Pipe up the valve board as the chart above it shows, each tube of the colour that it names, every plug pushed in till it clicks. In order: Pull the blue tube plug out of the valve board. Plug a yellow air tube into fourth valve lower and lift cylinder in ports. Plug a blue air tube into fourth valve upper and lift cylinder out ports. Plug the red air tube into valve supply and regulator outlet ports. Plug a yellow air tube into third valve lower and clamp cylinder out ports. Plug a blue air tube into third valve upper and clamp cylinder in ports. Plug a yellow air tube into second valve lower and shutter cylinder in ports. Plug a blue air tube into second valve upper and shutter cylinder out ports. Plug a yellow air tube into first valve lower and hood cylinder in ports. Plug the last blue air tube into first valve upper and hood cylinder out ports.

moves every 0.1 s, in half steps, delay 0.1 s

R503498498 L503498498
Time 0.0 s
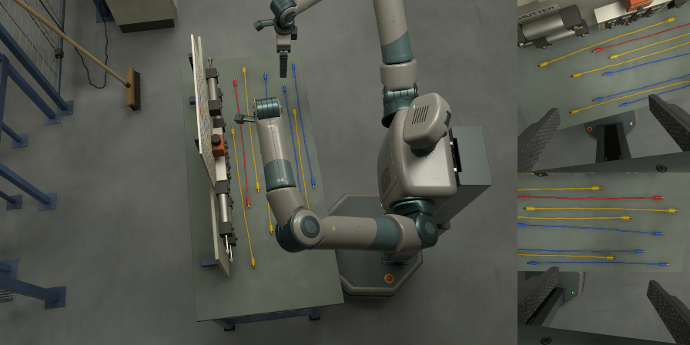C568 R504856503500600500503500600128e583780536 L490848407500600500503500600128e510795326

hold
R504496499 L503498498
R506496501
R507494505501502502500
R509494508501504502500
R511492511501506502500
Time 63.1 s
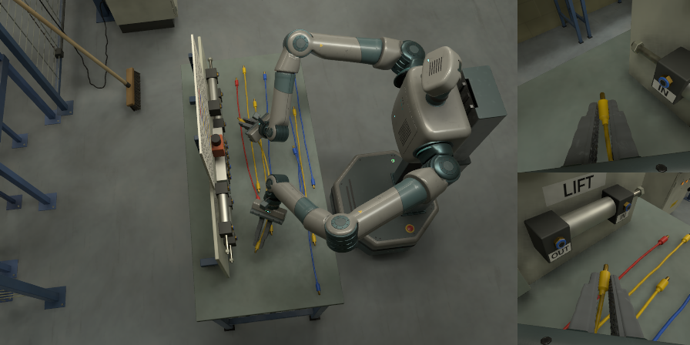C568 R461943489444564553568500573015e520856524 L476943354468564430409499541014e547862343

R528418536500470500500 L518416610500538500500e502438522
R528418536500468500500 L518418610500540500500e503440523
R527422537500468500500 L518422610500538500500e503444526
R524432540500468500500 L515432616500538500500
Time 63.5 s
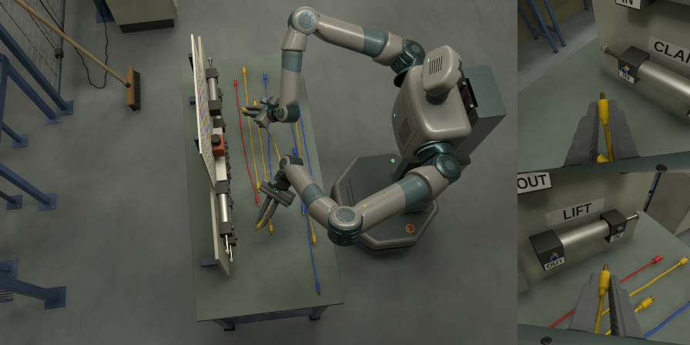C568 R466928496434564540552501585015e528841543 L479928374452564440422500563014e549849346

R519444541500470500500 L513442623500538500500
R516460543502470499500 L506460627500538500500
R512474544502470499500e542506599 L501476634500538500500
R509486544500470500500e541530607 L498486636500538500500
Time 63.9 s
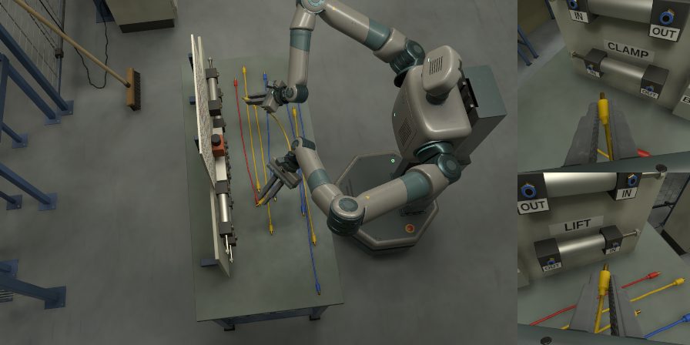C568 R469919502429564529538500593015e534836556 L481919392441564450436500577014e548843352

R507490545500470500500e544536608 L496490641500538500500
R509492544500470500500e550532603 L497492642500536500500
R509490544500470500500e556538603 L499492641500536500500
R508492542500470500500e558548599 L498494639501536502500
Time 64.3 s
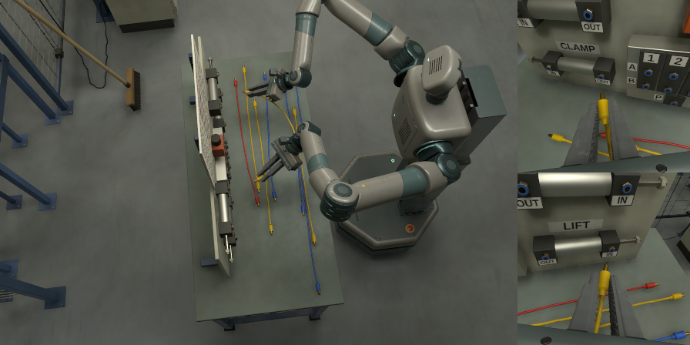C568 R470917509425564516521500598015e542840573 L480918415432564464453501588014e543842363

R503492543498472501500 L494494637501536502500
R494498541500472500500 L483502633501536502500
R480502539500474500500 L472508626500534500500
R465512533500476500500e534538547 L457520613500530500500
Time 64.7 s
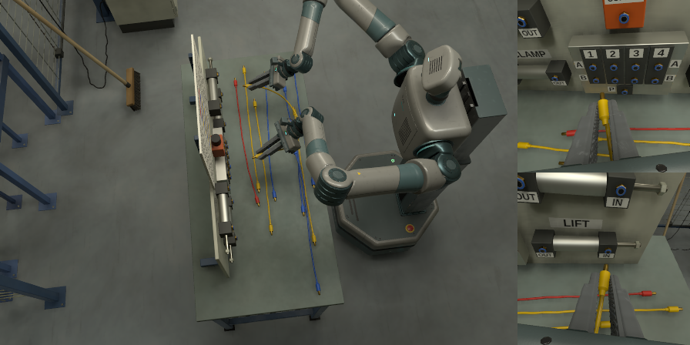C568 R470917517424564503504500600015e552847589 L478917438426563478472501596014e539842375

R453522527500480500500e518552536 L446530599501526502500
R445538518501486502500e497552515 L440544570503518500500
R443550509500490503500e482544496 L441556544501512502500
R447562501 L445566518
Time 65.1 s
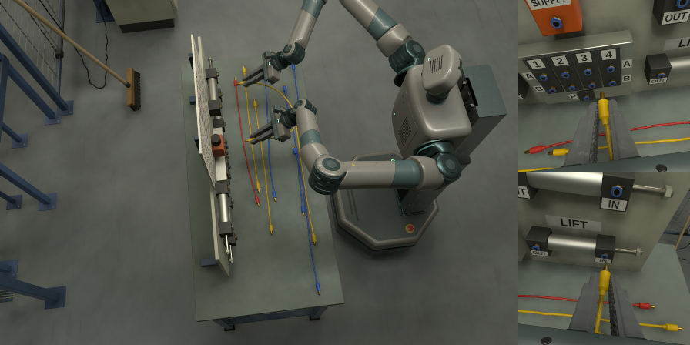C568 R463920522424565494492500600015e556854596 L470922456424564489487501599014e536847385

R453566496 L448568502501504502500
R461564495 L458566495
R468556495500500500500 L467558493
R480538498 L481538495
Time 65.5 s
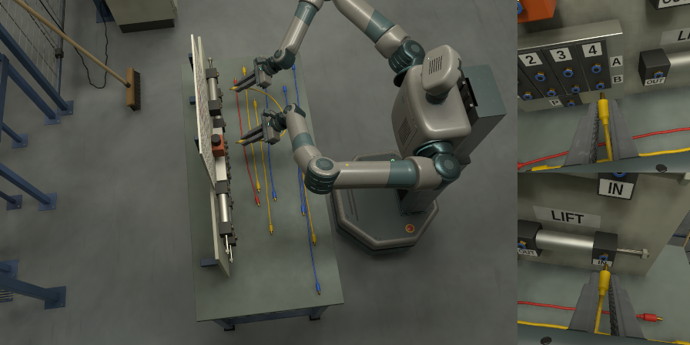C568 R454931522424564492490500599015e551860593 L461933459423564492490500599014e533856388

L492518496
hold
hold
hold
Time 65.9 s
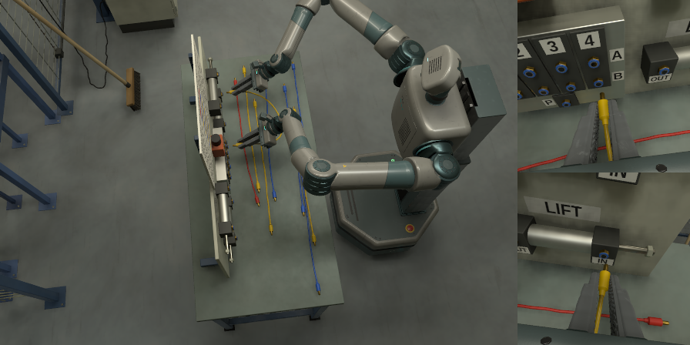C568 R451937522424564492490500599015e549863592 L458938458423563492490500600014e532860389

hold
hold
hold
R503496495 L503496495
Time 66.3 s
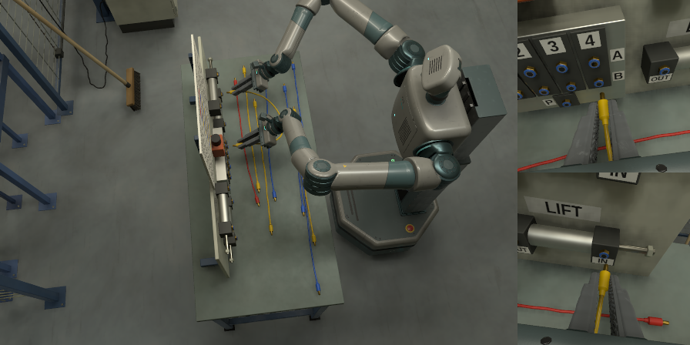C568 R451937522424564492490500599015e549863592 L458938458423563492490500600014e532860389

R503494495
hold
R502496496
hold
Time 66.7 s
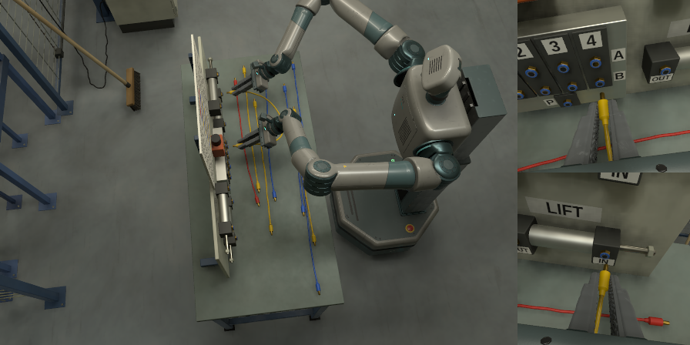C568 R451936521424564492490500599015e549863592 L458938458423563492490500600014e532860388

hold
hold
R493498495 L492498496500500497500
R484500490 L482498494501500494500
R480500490 L479498493
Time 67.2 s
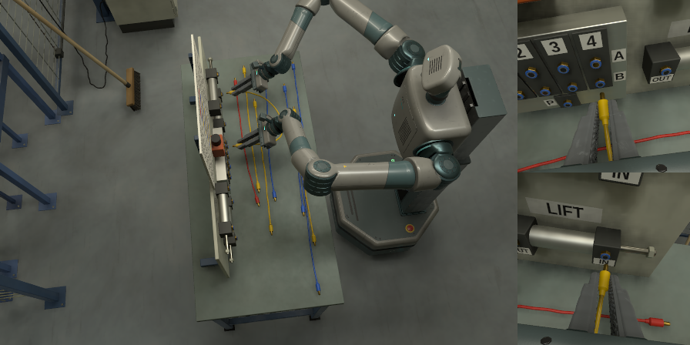C568 R450936521424564492490500599015e549863591 L457938458424564492490500599014e532860388

R482498494 L482498494
R486496496 L485498497
R486496496 L485496497
R485496497 L485496497
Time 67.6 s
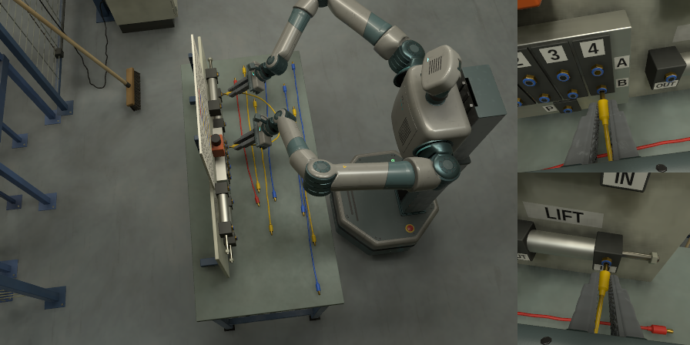C568 R447937520424565492490500599015e547863589 L453938457425565492490500599014e532860388

R479496496 L485498497
R479496496
L489500499
hold
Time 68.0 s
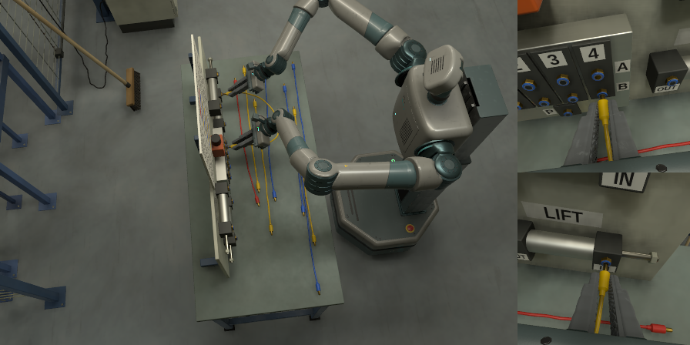C568 R447937520425566493490500600015e546862588 L452938457425566492490501599014e532861389

hold
hold
R495496497
R506496498
R508498497500500503500
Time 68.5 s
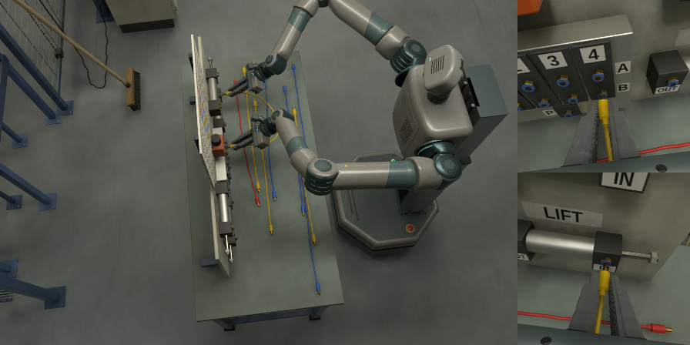C568 R447937520425566493490500600014e546862588 L451938457425565492490500599014e532861389

R502498496500500497500
R496500495
R491500495e489490486
R483500495500498497500
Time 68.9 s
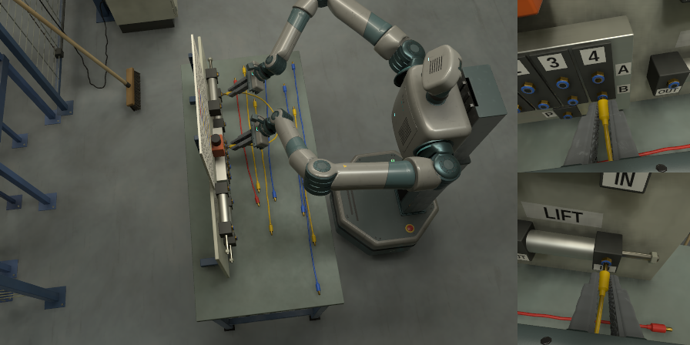C568 R447937520425566493491500600014e546862588 L451938457425565492490500599014e532861389

R479500496
R479500496
hold
hold
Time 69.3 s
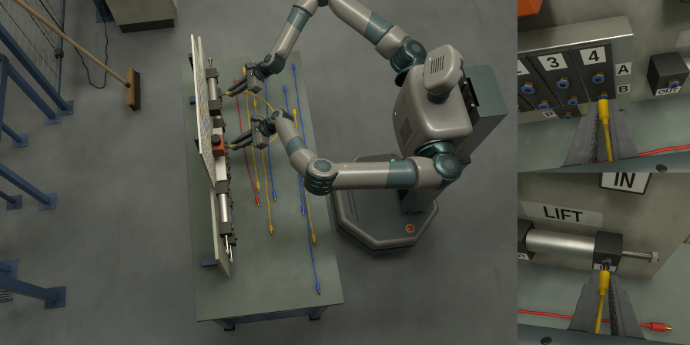C568 R447937520427568493490500600014e545860587 L451938457425565492490500599014e532861389

R480500498499500506500
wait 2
R481500495
hold
R488500497
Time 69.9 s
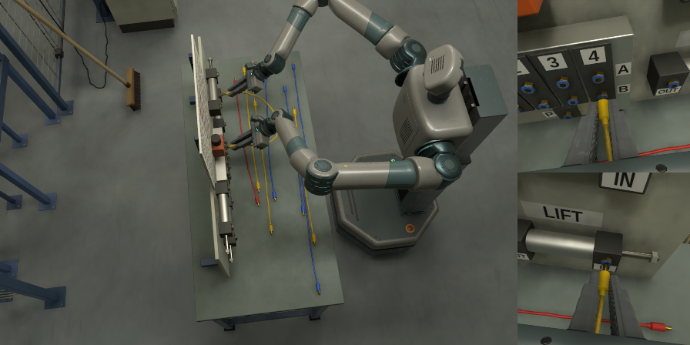C568 R447937520427568493490500600014e545860587 L451938457425565492490500599014e532862389

R502500499
R506498498499498508500
R506494498498498514500
R501492494498500517500
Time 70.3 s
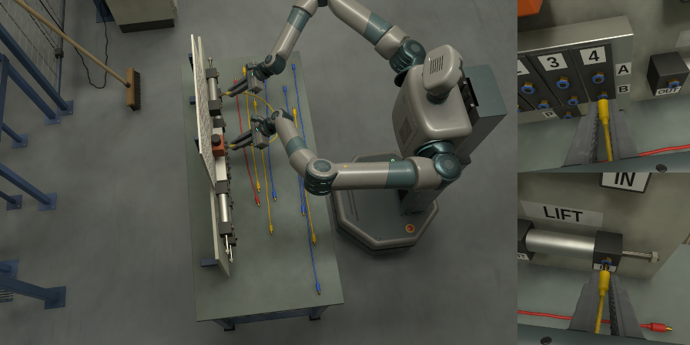C568 R447937520426567493490500600014e546861588 L451938457425565492490500599014e532861389

R495494497
R489494496
R483494495
R483494495
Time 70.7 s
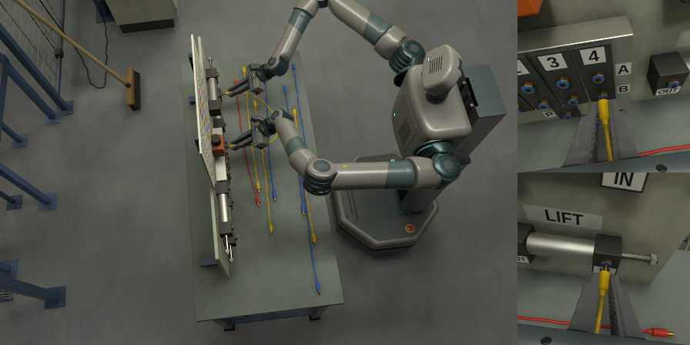C568 R447937520422562493491500600014e546864589 L451938457425565492490500599014e532861389

R489494496500498503500
hold
hold
hold
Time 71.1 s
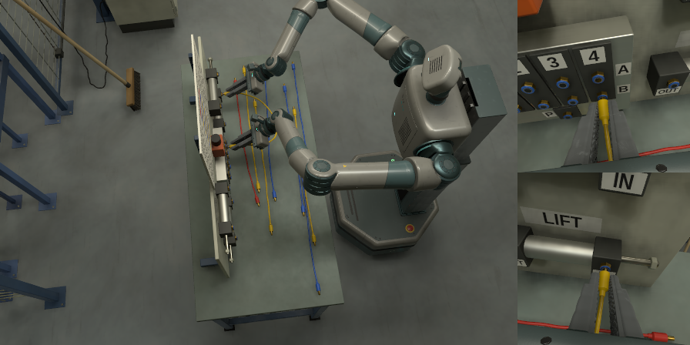C568 R445937520422561492490500600014e546864589 L451938457425565492490500599014e532861389

R489494496 L493500498
R481494495 L485500497
R472494494 L476500496
R467494493 L469500496
R469494494
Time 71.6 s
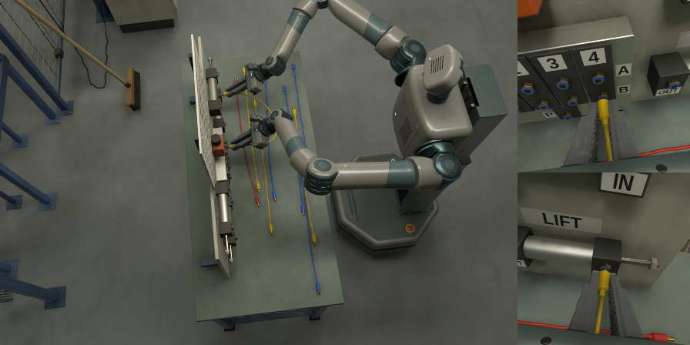C568 R444937520422562492490500600014e545864588 L450938457425566492490500599014e532861390

L475500497
hold
hold
R492494496 L492500499
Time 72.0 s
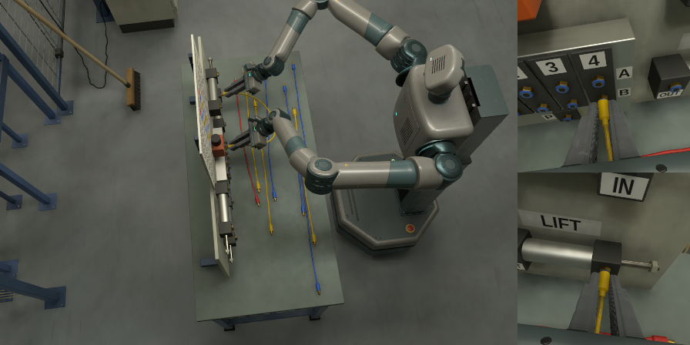C568 R443936520422563492490500600014e544864586 L449938456426567492489501599015e532862390

R500496497 L502500499
R503496498
R502496496501500504510 L502498499501500502510
R502494496500500503509 L500498497500500500509
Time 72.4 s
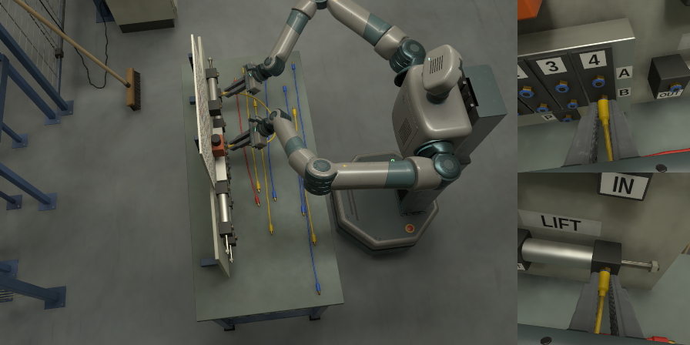C568 R443936520421561492490500600022e545865588 L449938456425565492490500599025e532862389

hold
hold
R510492500 L509492498
R528478501e510488510 L528476501
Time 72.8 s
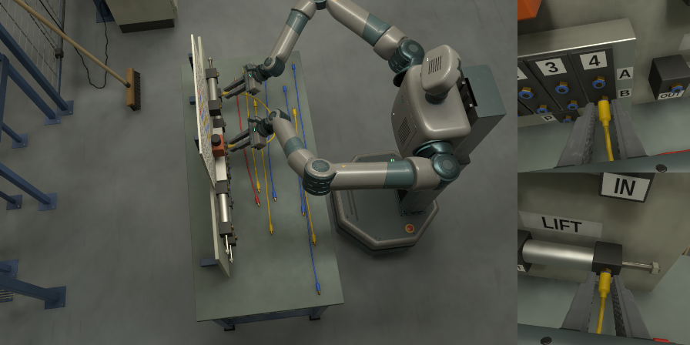C568 R443936520421561492490500600023e545865588 L449938456425566492490500599024e532861389

R548460503e523476520 L548458503
R569442507500502500500 L567438504500498500500
R583432508500506500500 L577426503500494500500
R587426510500512500500 L582418501502490499500
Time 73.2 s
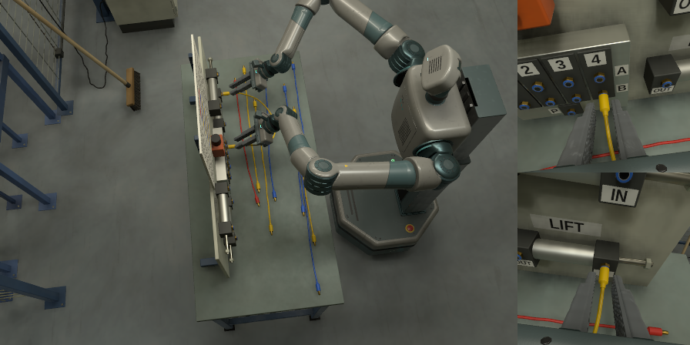C568 R451930521421560492491500600023e549862591 L456931457425565492489500599024e533857388

R585426514499516498500 L584420497502484499500
R577438526500524497500 L576436481502476499500
R563458537499532496500e515474506 L566458464502470499500e511460511
R548486551498538497500e503484498 L551484445502462499500
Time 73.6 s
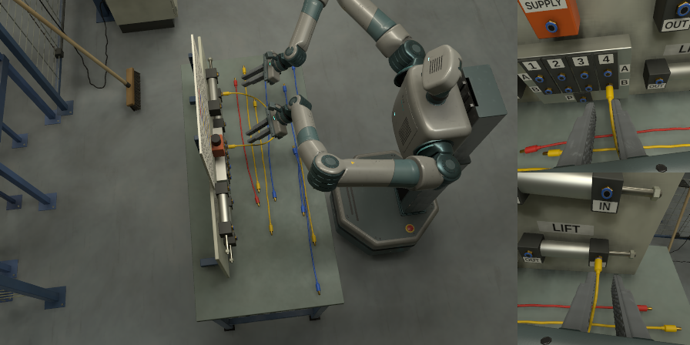C568 R464919524421561500501501600023e556857597 L470919456426566485480499598024e536847387

R534508560498544497500 L540504428502458499500
R528520567498548497500 L534520417500456497500
R524526570498548497500 L532526414500454497500
R524526570498548497500 L532526414502454499500
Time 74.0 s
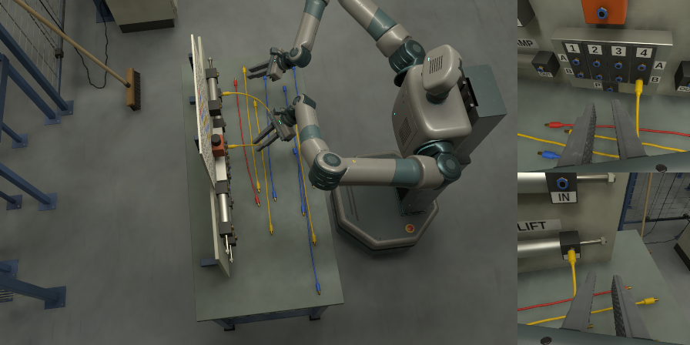C568 R470920534424562518525503597023e556855596 L476920445432567469458499591024e536844387

R526526569498548497500 L531526417502454499500
R525524561498550497500 L532524424502454499500
R525524554498550497500 L531524432502454499500
R523522543498550497500 L529524444502454499500e494516515
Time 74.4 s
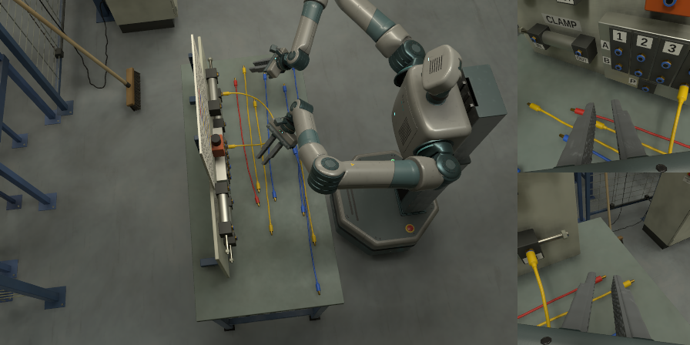C568 R474925546433564537551504586023e554857595 L481925432443568454436498576024e536847385

R524522534498548497500e464502464 L527522453502454499500e497502528
R525520529498548497500 L526520459502454499500e498498532
R528520526498548497503 L526518462502454499503e498500530
R529518523498548497500 L527520463502454499500e495508527
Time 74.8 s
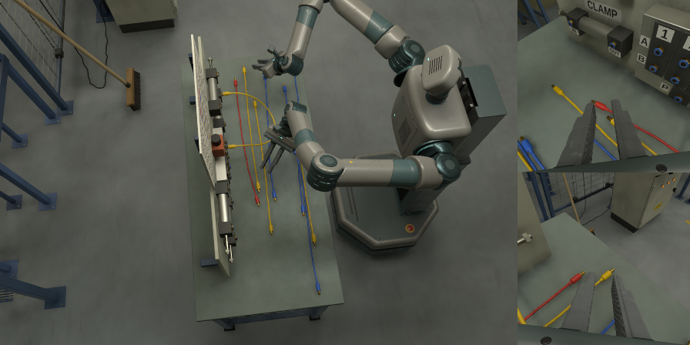C568 R477929552447566553573504568023e549858590 L485929424457568441418498557024e535848388

R527518522498548497500 L527520466502454499500e496508524
R527518522498548497500 L527520466503454498500e497504525
R527520522498548497500 L525520467503454498500e496510518
R526524520498548497500 L525524470502456499500
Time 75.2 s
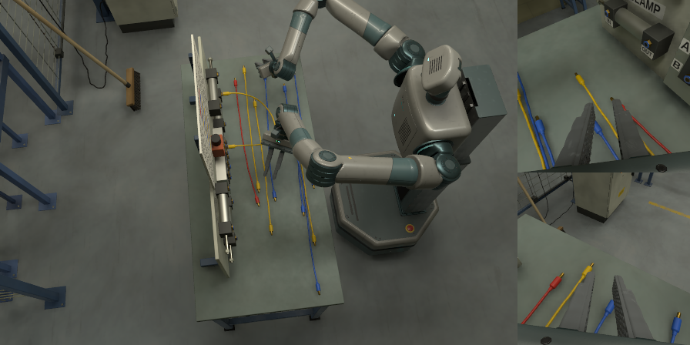C568 R481932556464568564589504546026e544859585 L489933418475570433406498533027e535848392

R526532517498546497500e472512468 L526532472502458499500
R521550514498542497500e470508462 L521550478503462500500
R516566508499536498500 L515566483503464500500
R511584504497532500500 L513586490502468499500
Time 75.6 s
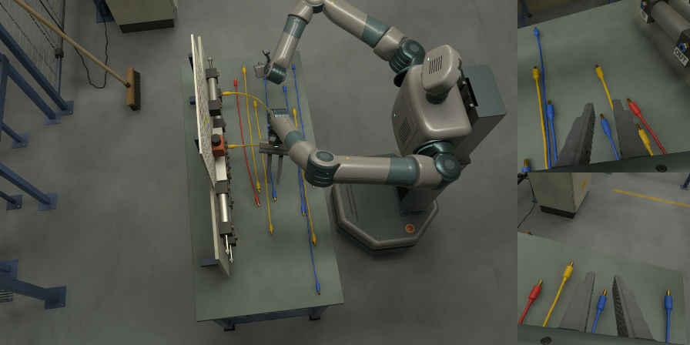C568 R485939559483570569598503521026e540861580 L493939414492571430400498509027e534853393

R508592501497528500500 L509592495502474499500
R506568501497520500500 L507570499500482500500
R506536498 L504538499
hold
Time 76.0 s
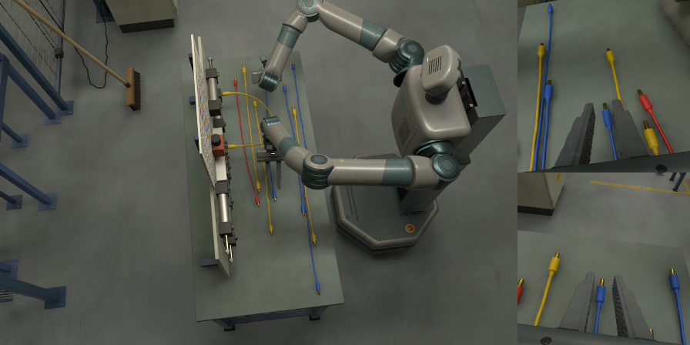C568 R486953560495571570600502505026e535869575 L493953414503571429400499494027e531866396

hold
hold
hold
R498518504502500499500 L500518490502496499500
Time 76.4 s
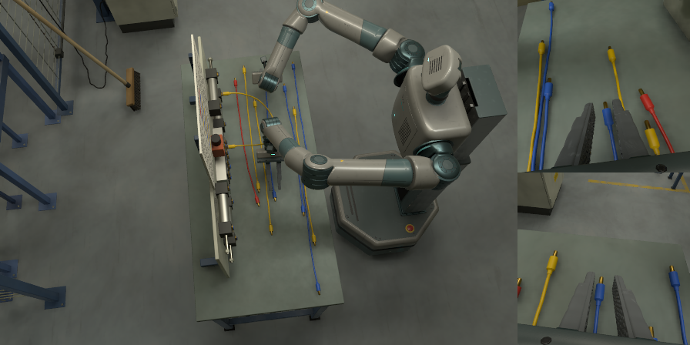C568 R486953560495571570600502505026e535870575 L494953413503571429400499494027e531866396

R499536508 L500536484502490499500
R500548510502498496500 L501548479500488497500
R499546508 L501548482500490497500
R502538506 L501540489500494500500
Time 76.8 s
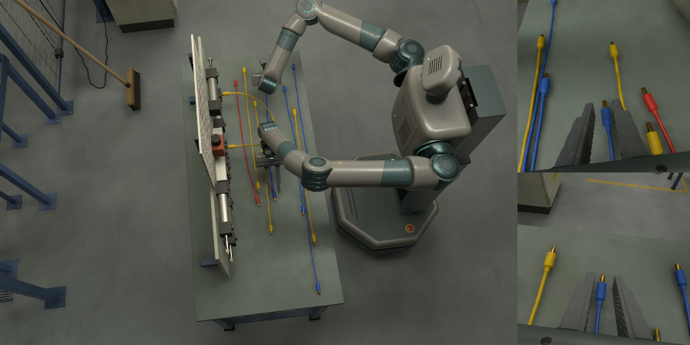C568 R486959561495571571600501506026e534872574 L493959411508571430401500489027e531870396

R502530503 L502530493
R503526500500500500500 L503524498
R502522499 L503522498
L502516499500500500500
